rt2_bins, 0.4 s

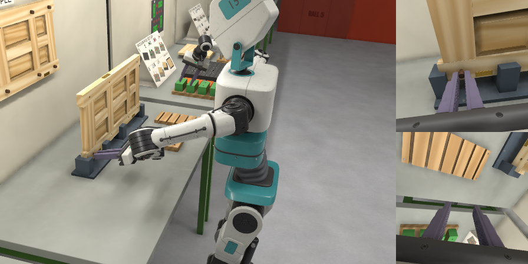R 402 -488 214, 39 -28 -88, 91 22 34, 48. L 602 142 72, 96 -1 -26, -1 -100 0, 13. Base. Camera -90 1496 939, 18 -88 -45, -97 -23 6

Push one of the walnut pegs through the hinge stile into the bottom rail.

0 128 128 128 128 128 128 160 137 128 128 128 128 128 255 128 128 128
